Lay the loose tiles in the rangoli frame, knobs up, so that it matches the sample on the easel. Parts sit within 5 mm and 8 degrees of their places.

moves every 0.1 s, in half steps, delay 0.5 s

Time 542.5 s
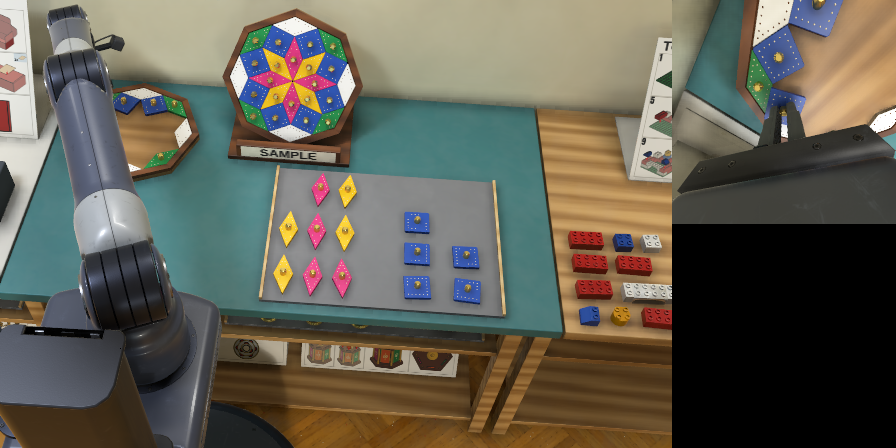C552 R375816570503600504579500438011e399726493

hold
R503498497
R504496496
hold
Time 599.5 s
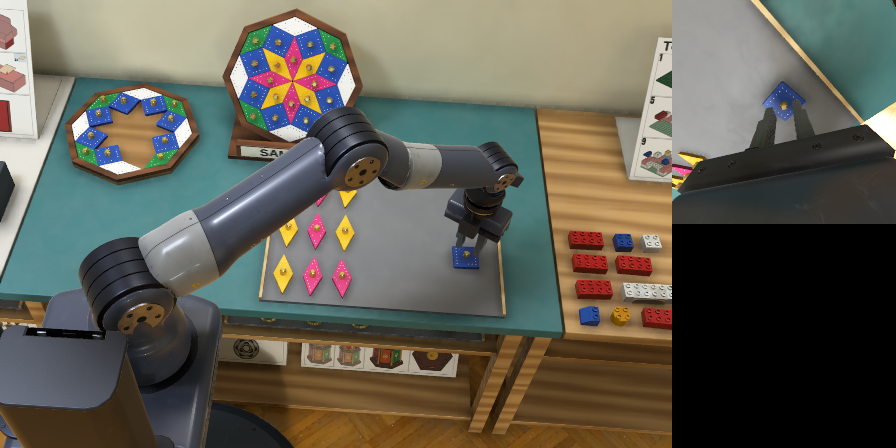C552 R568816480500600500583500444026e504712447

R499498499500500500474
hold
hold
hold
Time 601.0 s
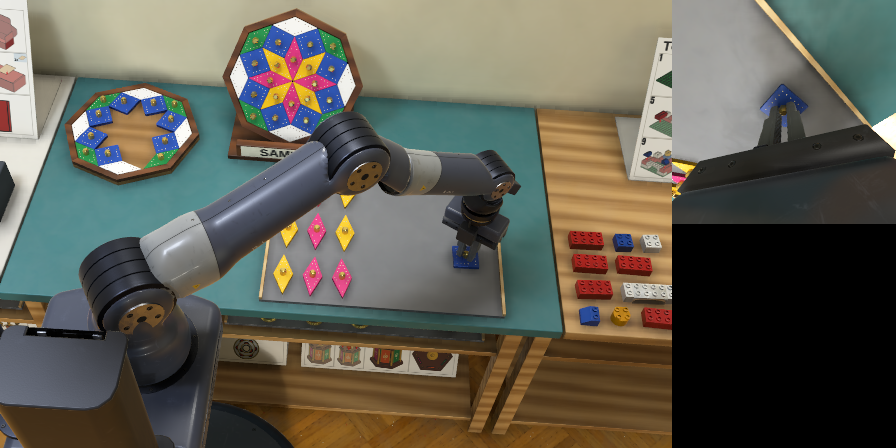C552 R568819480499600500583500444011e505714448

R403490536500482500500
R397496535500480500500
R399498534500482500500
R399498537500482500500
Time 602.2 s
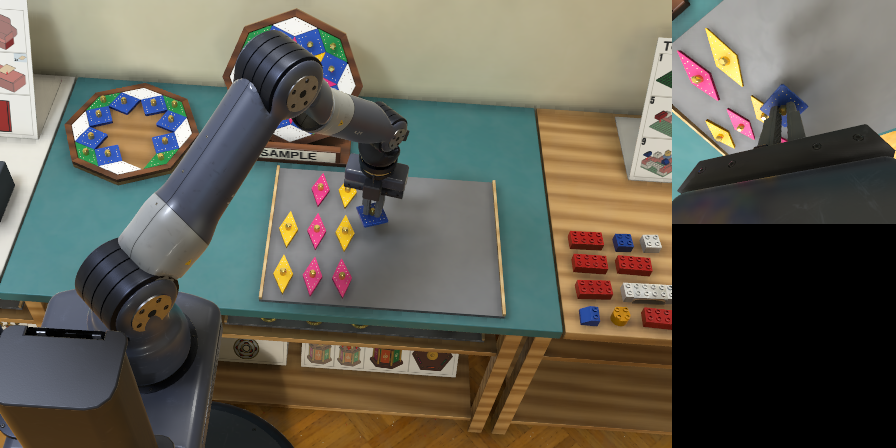C552 R522809496500600500597500474011e479687458

R402498534501482501500
R402498534501482501500
R400498535501482501500
R402498537500482500500
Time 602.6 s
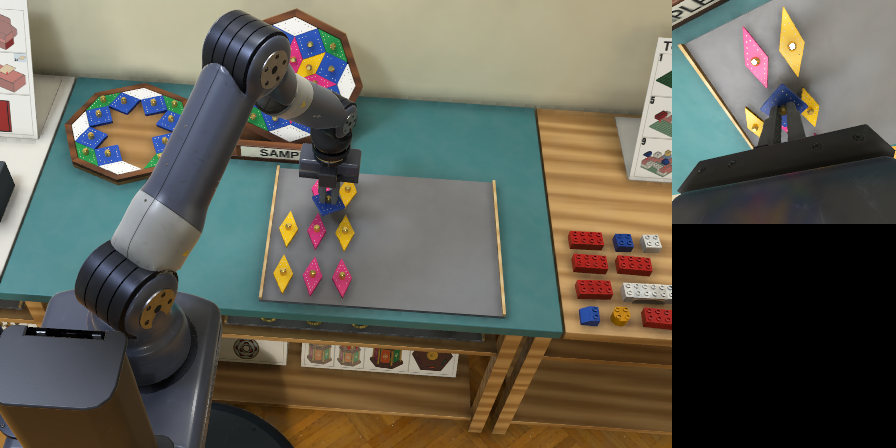C552 R498809505500600500599500490011e468683464

R403496538500480500500
R400498538500480503500
R400500535500482503500
R399500534500482500500
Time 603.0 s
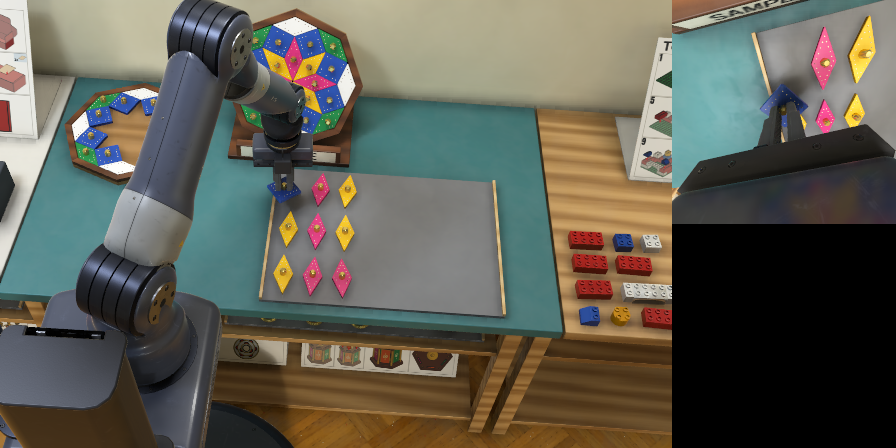C552 R476809513500600500600500504011e455681469

R397498535500480500500
R400498535501480501500
R406500536501482501500
R406502536501482501500
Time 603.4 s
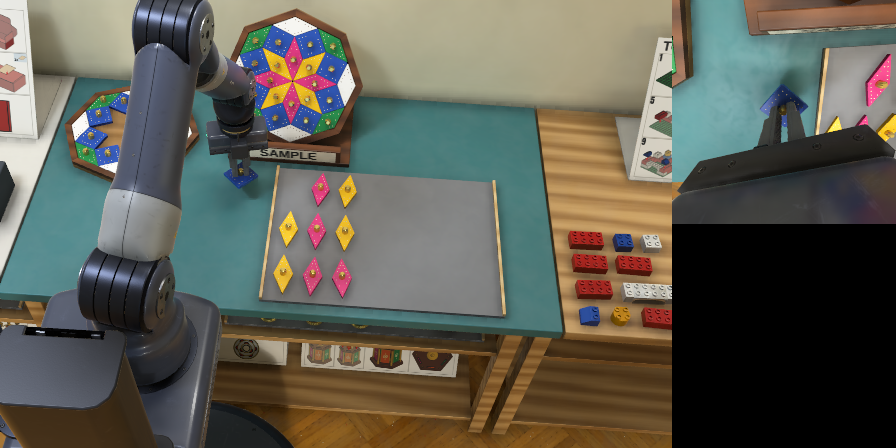C552 R454809521500600500598500519011e443681473

R405502534501482501500
R412504530500480500500
R426506528500482500500
R444512521501486501500
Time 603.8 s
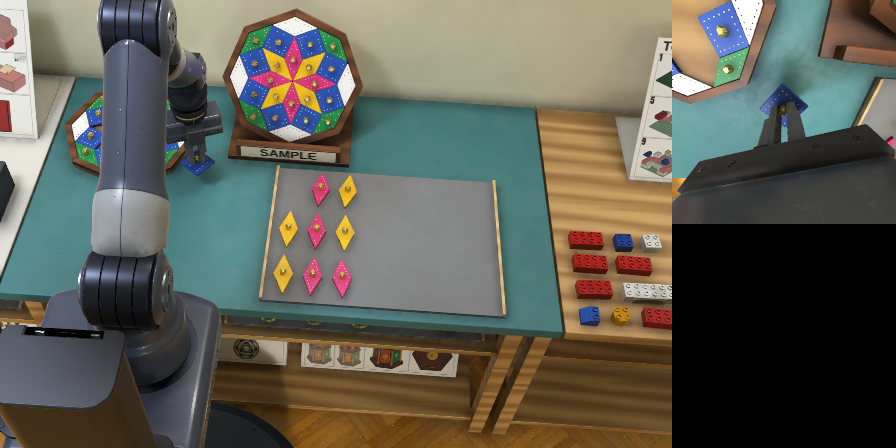C552 R431809529500600500594500533011e430683477

R462518512501490501500
R478524506501494501500
R491524502
R499514499
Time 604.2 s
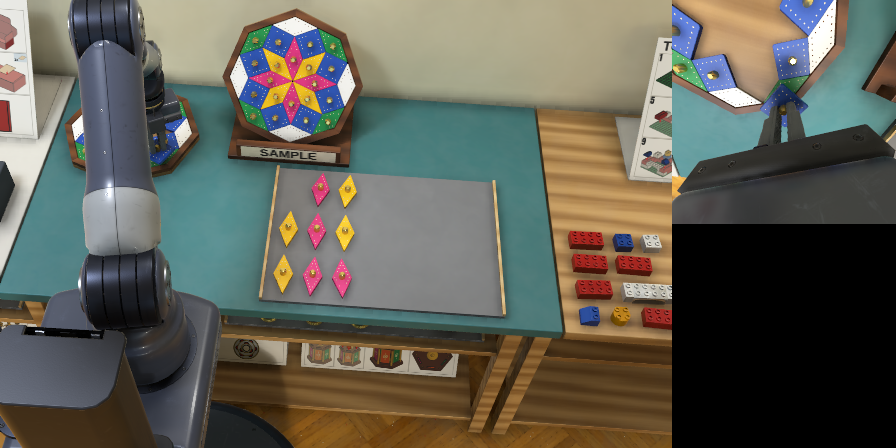C552 R411810537501600500589500546011e418688481

hold
hold
hold
hold
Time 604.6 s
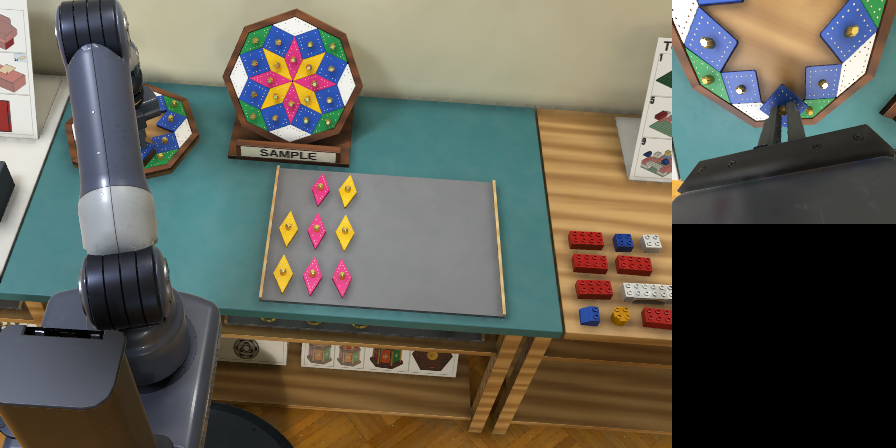C552 R402814540500600500585500553011e413693483

hold
R503498497
R506498497
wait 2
R500498497
hold
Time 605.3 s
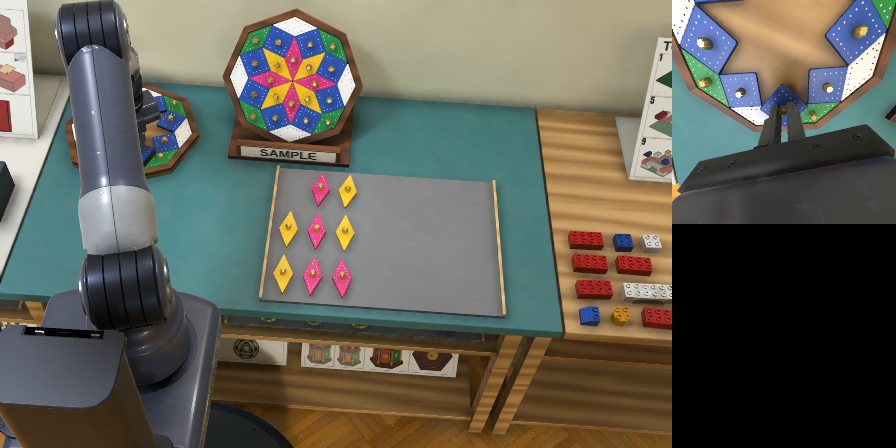C552 R401816540500600500585500553011e413695484

R500502500
R500506500
R500510500
R501510499
R502510496
R502510493
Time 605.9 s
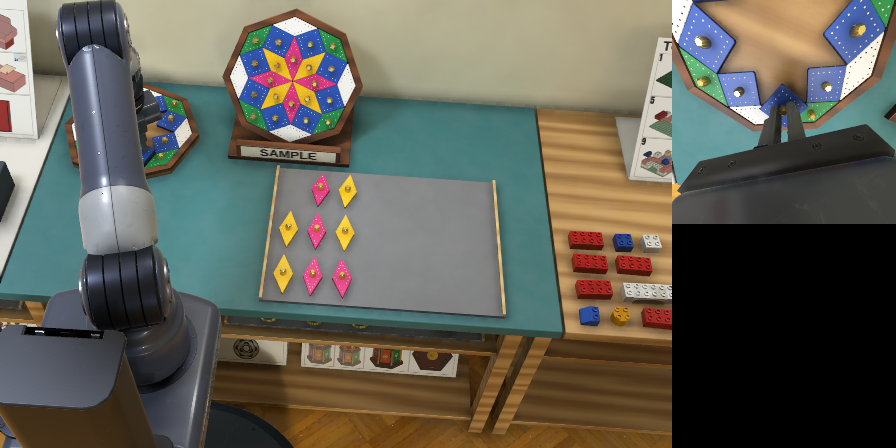C552 R402816540500600500585500553011e413694484

hold
hold
R501500499500500500515
R501500499500500500511
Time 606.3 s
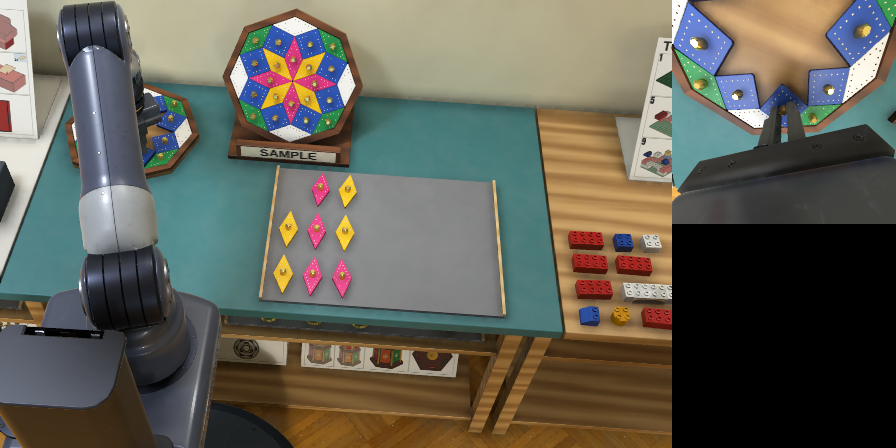C552 R402818540500600500585500553011e413696485

hold
hold
R500496497
R500484497
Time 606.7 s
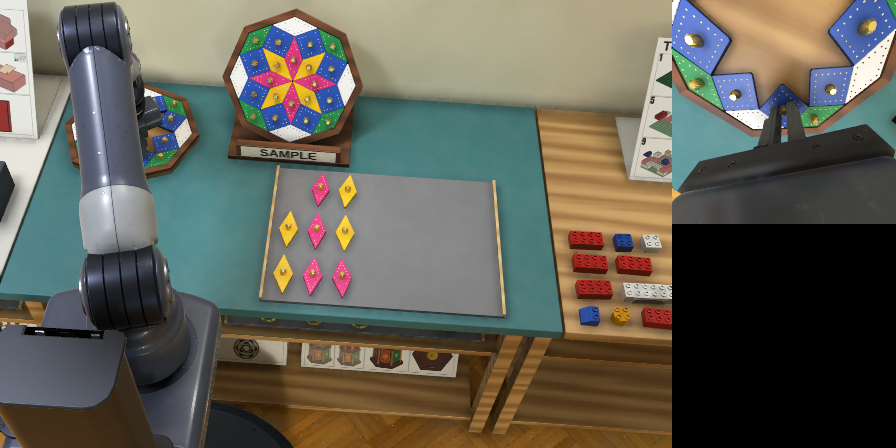C552 R402819540500600500585500553011e413697485

R502470496
R515464492500504500500
R531466486500510500504
R551468476500514500500
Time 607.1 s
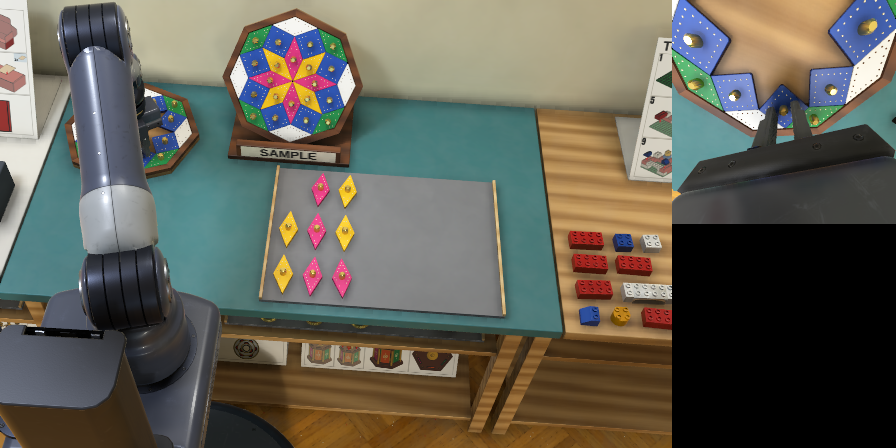C552 R402820540500600500585500553022e413697486

R569472466500518500500
R587480460500520500500
R599488460500520500500
R604494463500520500500
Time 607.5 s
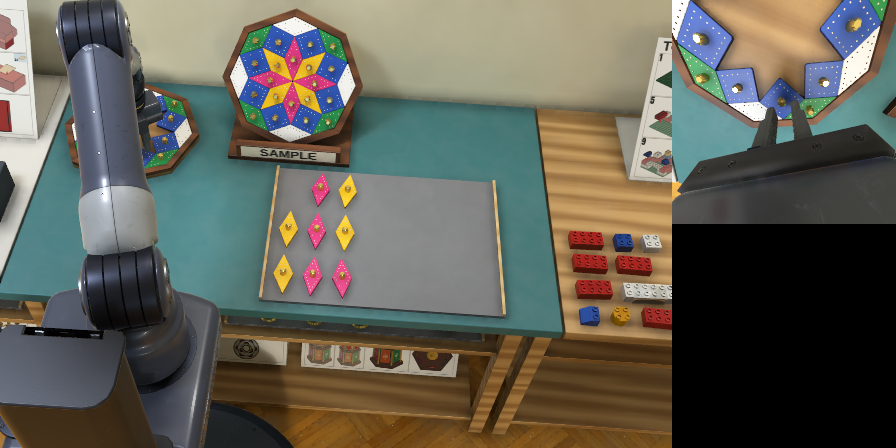C552 R404814539500600500586500551022e413693483

R605496468500520500500
R608500471499518499500
R612502472499518499500
R609502478500520500500
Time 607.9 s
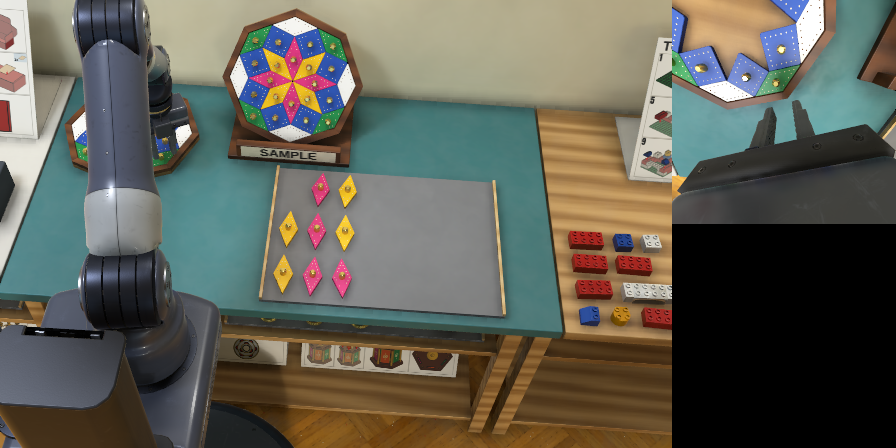C552 R417809533500600500591500541026e422685479

R606500480500520500500
R609500483499520499500
R610500488500520497500
R612502491501520499500
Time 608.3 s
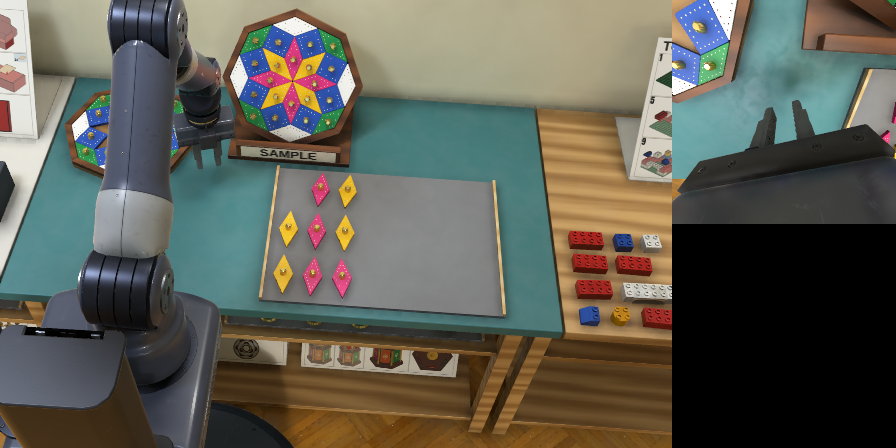C552 R440809526500600500596500527026e435682476

R611504495500520500500
R598512498499518499500
R584520500499518499500
R561524499501516499500
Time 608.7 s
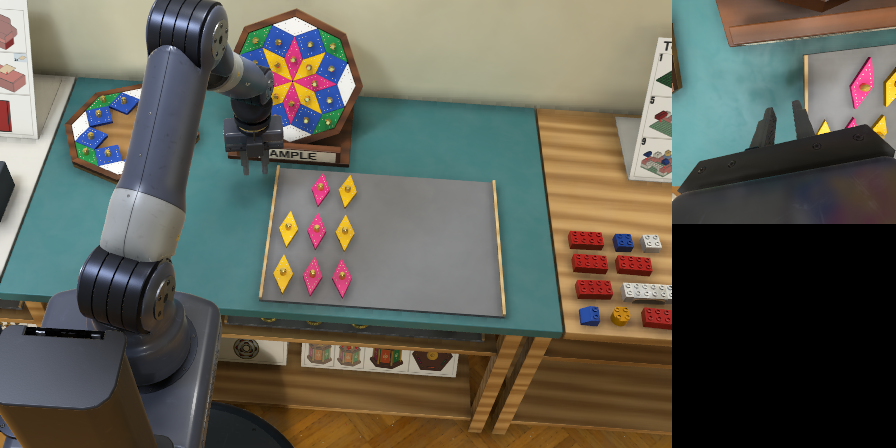C552 R464809522499600500599501512026e449683474

R538522498501512499500
R519514497
hold
hold
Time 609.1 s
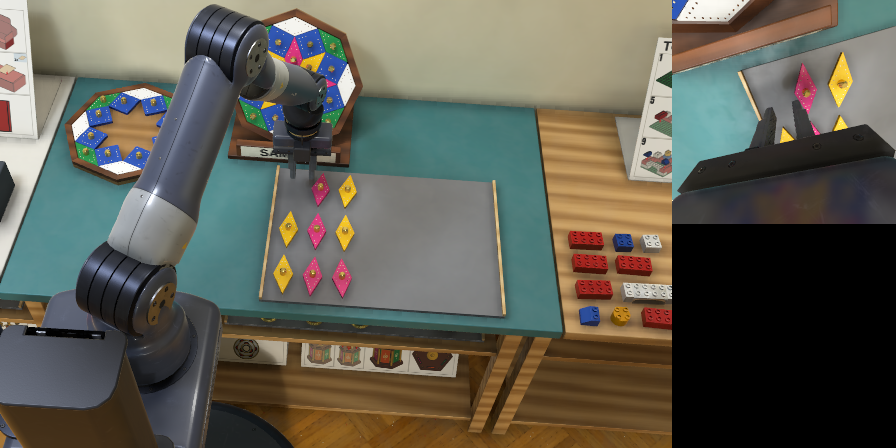C552 R490811521500600499600500496026e462688472

hold
hold
hold
hold
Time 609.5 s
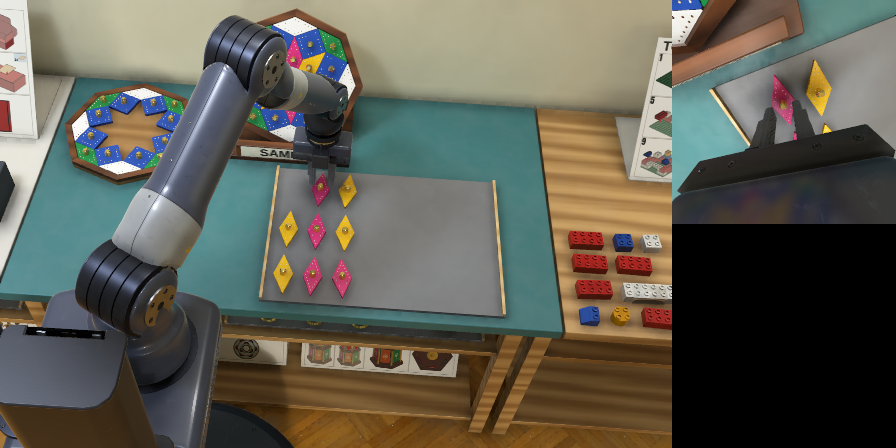C552 R497815521500600500599500489026e468693473

R497498500
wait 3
R500510497
R500518497
R501522499
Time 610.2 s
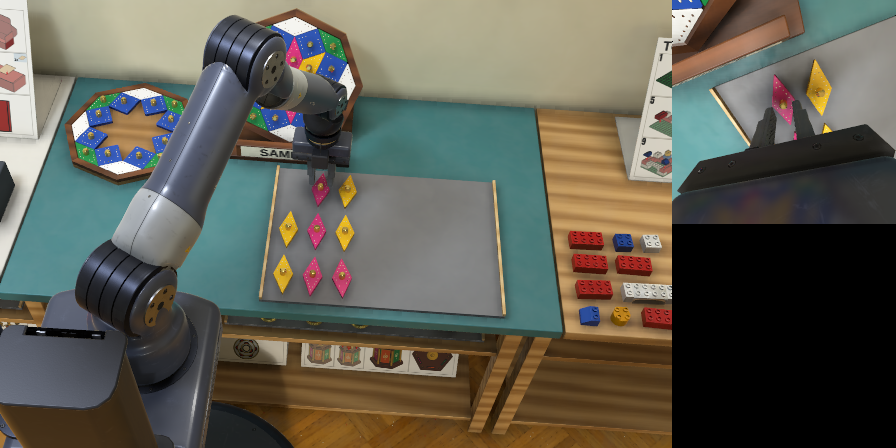C552 R497815521500600500599500489026e468693473

R501518499
R499510499
R499502499
hold
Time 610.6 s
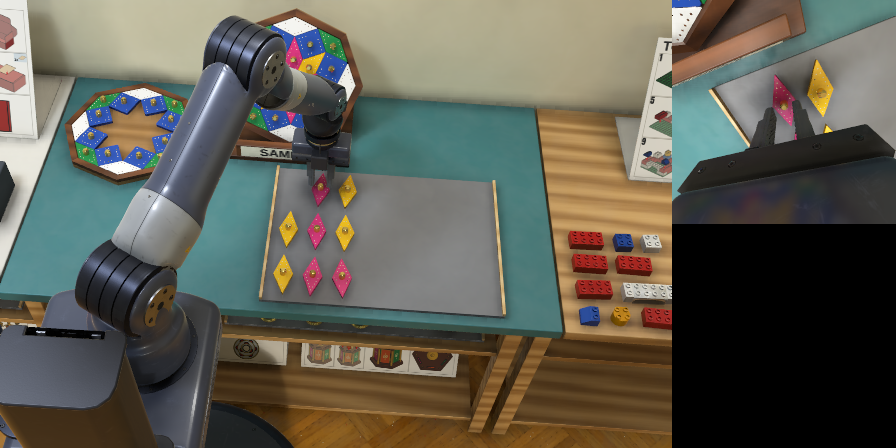C552 R497816521500600500599500489026e468694474

R499498499500500500474
hold
hold
hold
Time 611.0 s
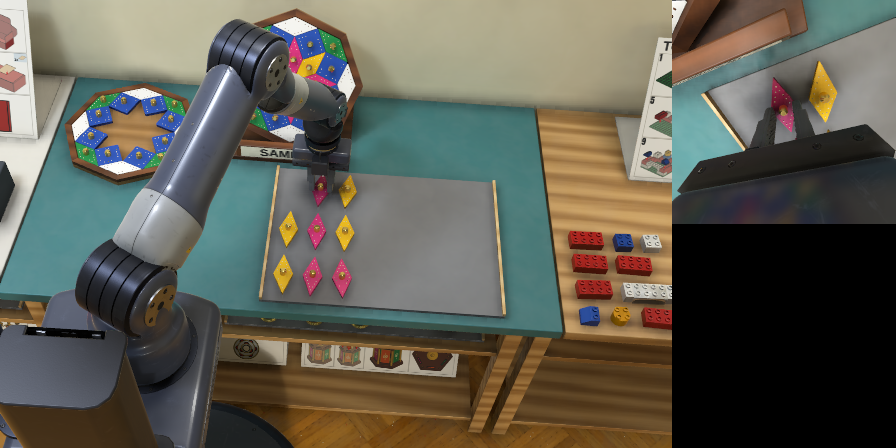C552 R497820521500600500599500489026e469696475

hold
hold
R500482497
R499466499
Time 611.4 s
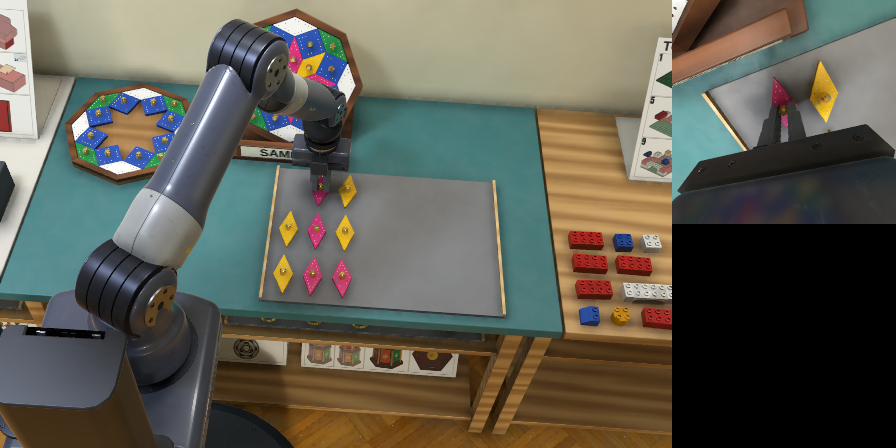C552 R497820521500600500599500489012e469696475

R485462498
R466468498
R446468500
R426470499500498500500
R409480501
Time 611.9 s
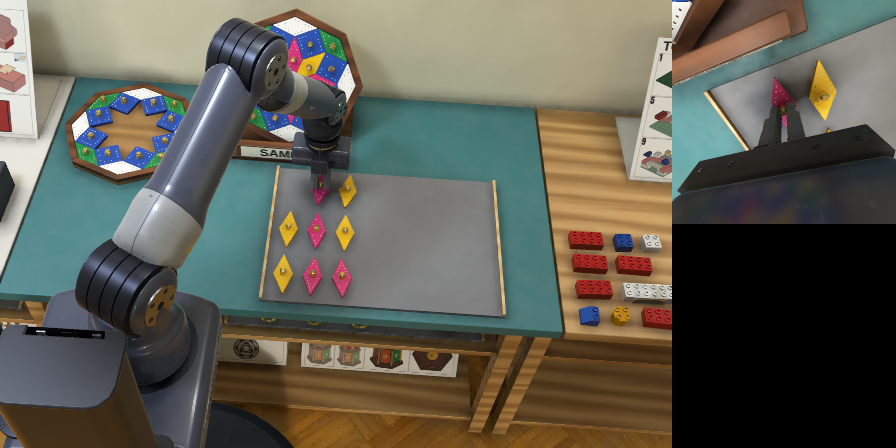C552 R497818521500600500599500489011e468695475

R397488501
R392496502
R391502504500498503500
R391504507
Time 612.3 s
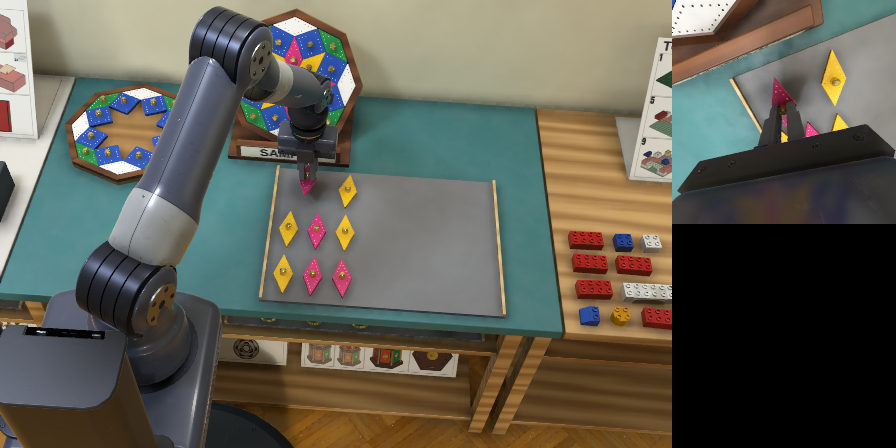C552 R488811521500600500599500489011e463689472

R393500512500498500500
R394496522500498500500
R399494534
R405494550
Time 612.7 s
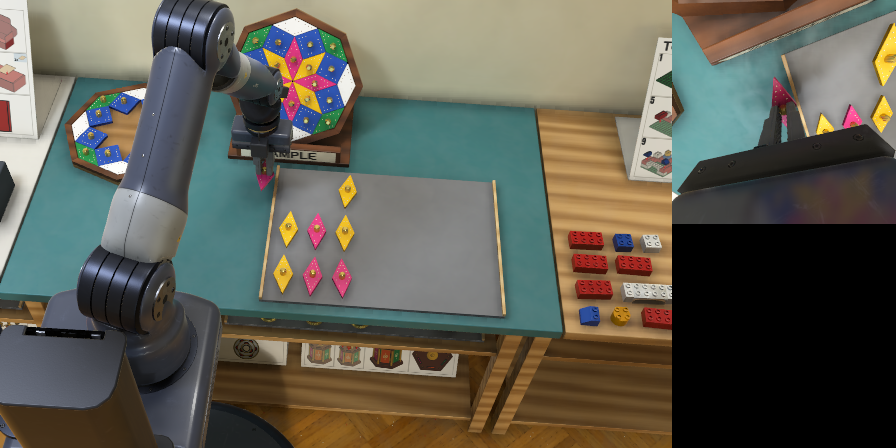C552 R465809522501600500599499490011e451683473

R413494562501498501500
R417496569
R421498573
R425500578500498500500
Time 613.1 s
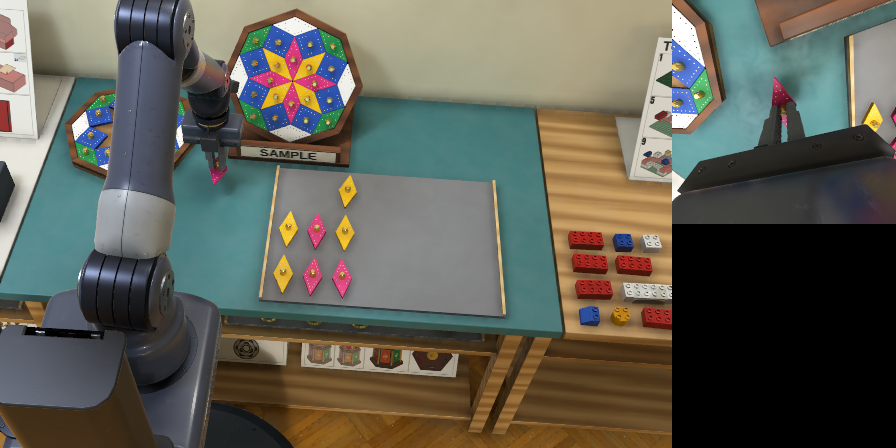C552 R442809526500600500600499491011e437682475

R427500581
R430500581501498501500
R435500580
R441504572501498501500
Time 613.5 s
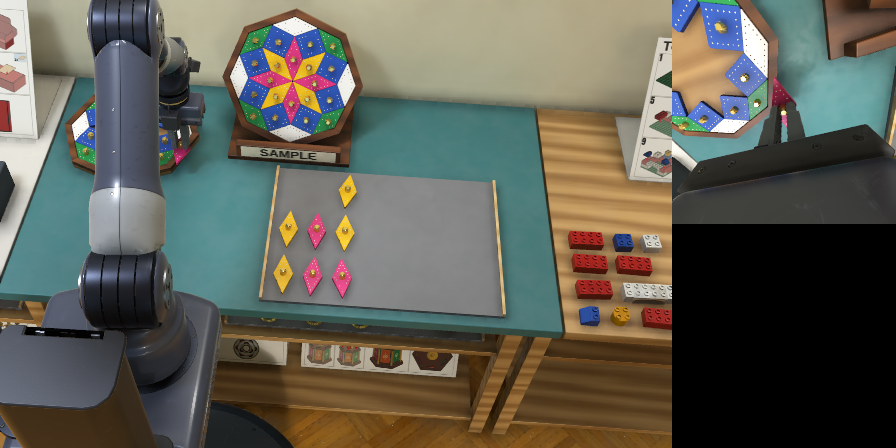C552 R425808537500600500600500492011e426687480

R447510564
R460514549
R475520533
R486524518
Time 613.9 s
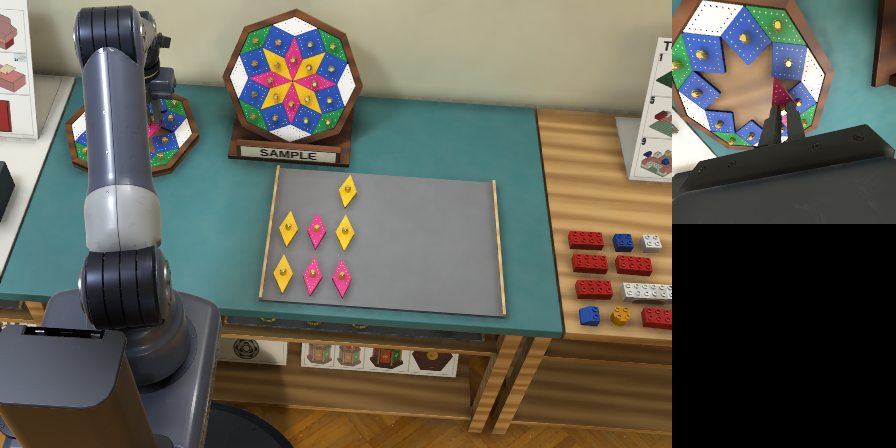C552 R408808555500600499600500493011e417699488

R494524508
R499514501
R501504499
hold
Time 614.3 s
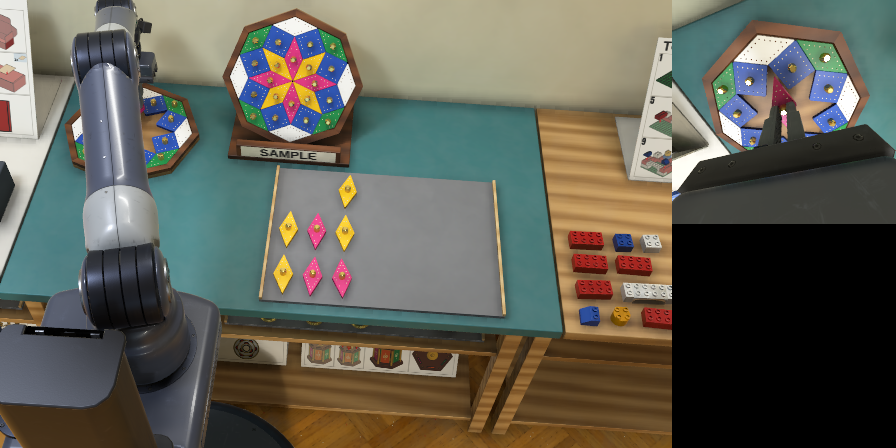C552 R396811570500600499600500494011e411716494

hold
hold
hold
R503498497
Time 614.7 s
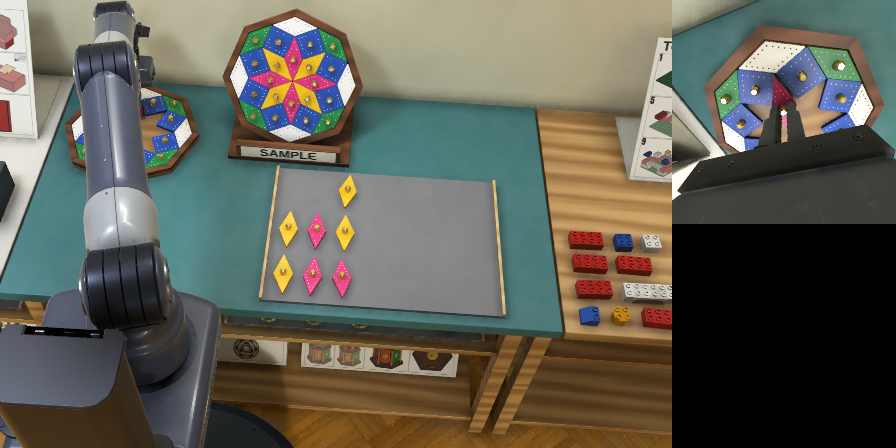C552 R395816572500600499600500494011e410723496

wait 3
R503502497500498500500
R502506496500496500500
R502510496
R501510499
R501510501
R501510504
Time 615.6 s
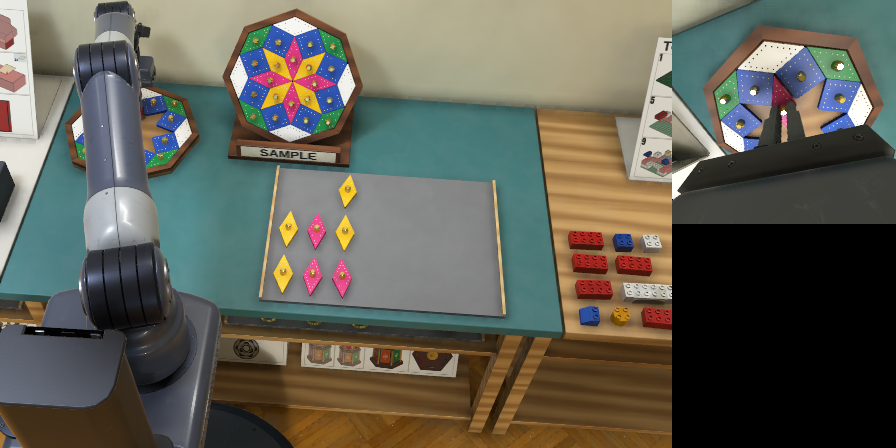C552 R395816572500600500600500494011e410723496

hold
hold
hold
R501500499500500500514
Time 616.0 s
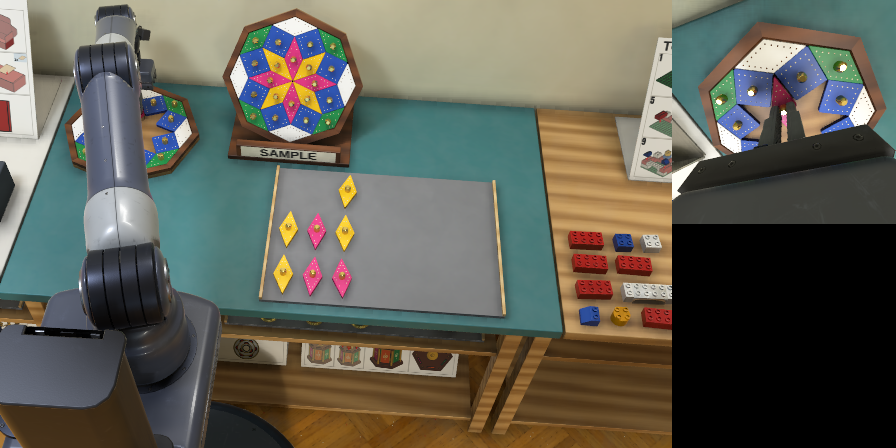C552 R395818571500600499600500496011e410724496

R503500497500500500512
hold
hold
R500490497
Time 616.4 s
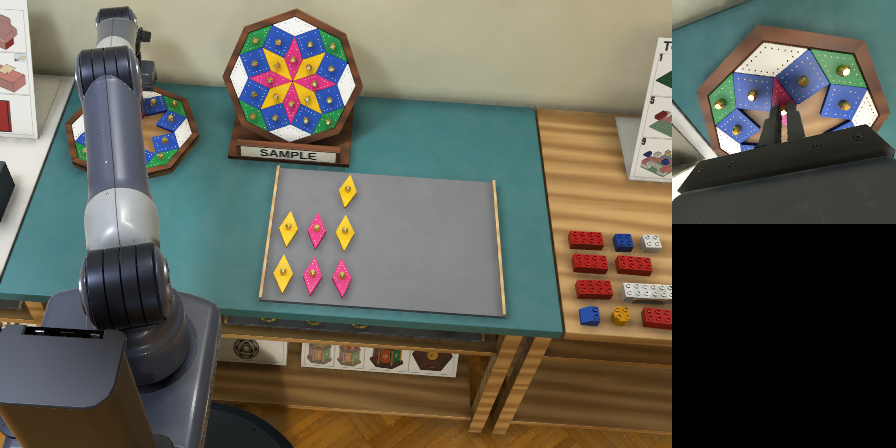C552 R395819572500600499600500496011e410726497

R500476497
R505466490
R512466481500502500500
R525470465500506500503
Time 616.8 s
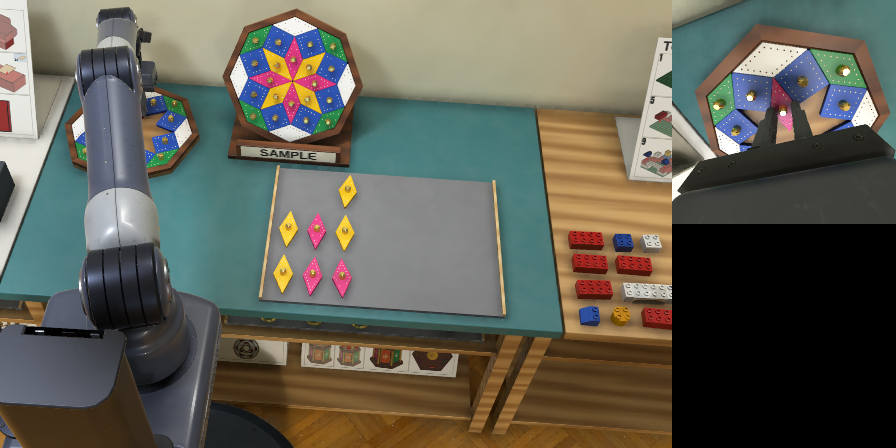C552 R395820572500600499600500496023e410726497

R537472448500508500500
R549476432500508500500
R560484420500508500500
R564492416500508500500
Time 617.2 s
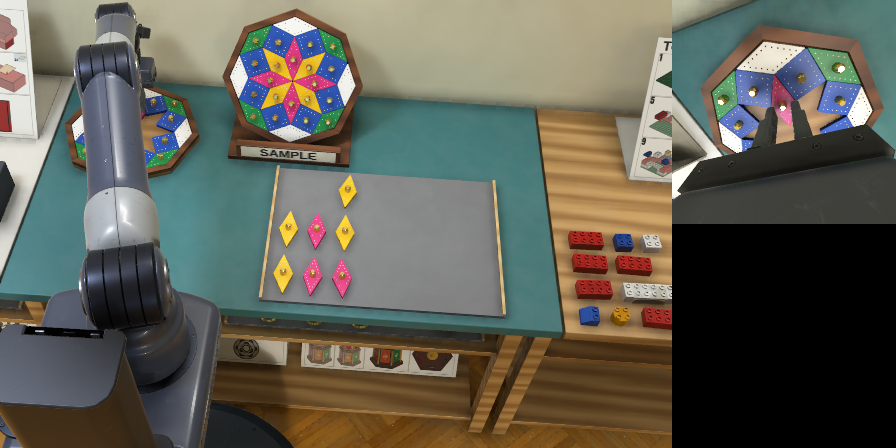C552 R396816571500600499600500496023e411722496

R570494416500510500500
R574496421500510500500
R578498425500508500500
R582498427499508499500
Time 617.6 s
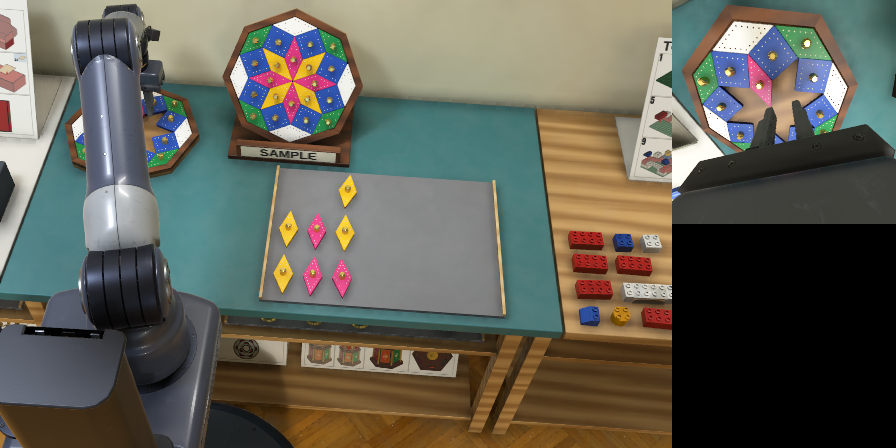C552 R403810561500600500600500491026e415706491

R583498428499510499500
R586500431500510500500
R587498436500508500500
R587496441499508499500
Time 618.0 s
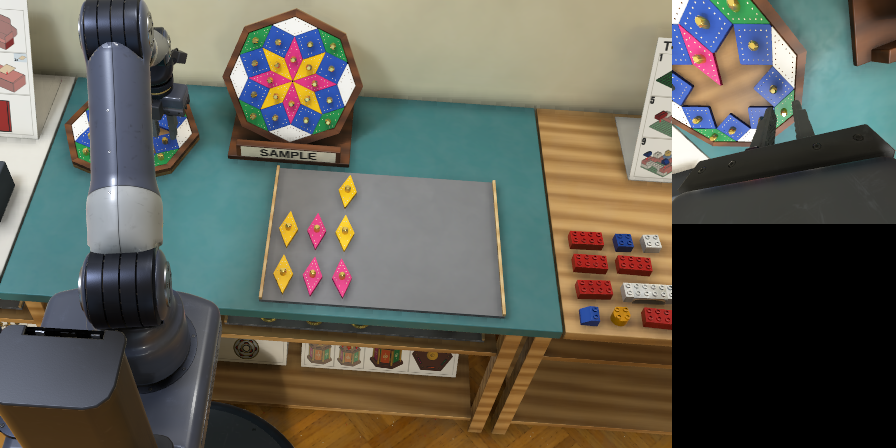C552 R418809543500600500599500484026e422691483

R591496446499510499500
R595500447500510500500
R595500450500508500500
R595500453499508499500
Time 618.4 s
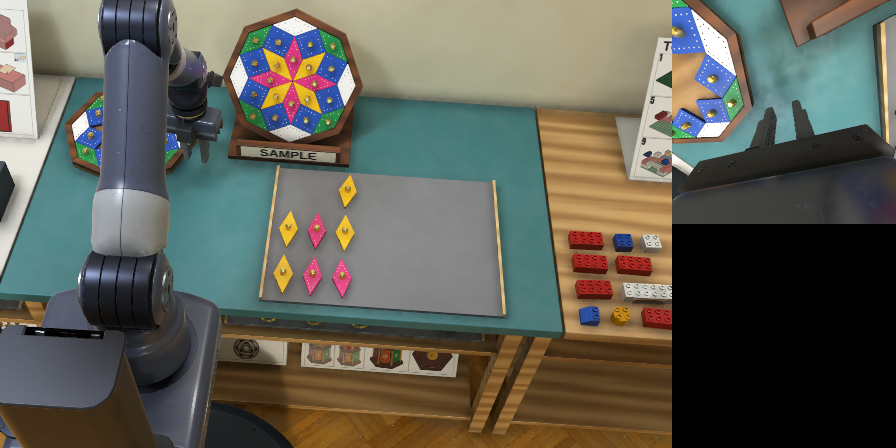C552 R436809528500600501597500477026e433683477

R596500452499508499500
R596500454500508500500
R596500454500510500500
R597502456499510499500
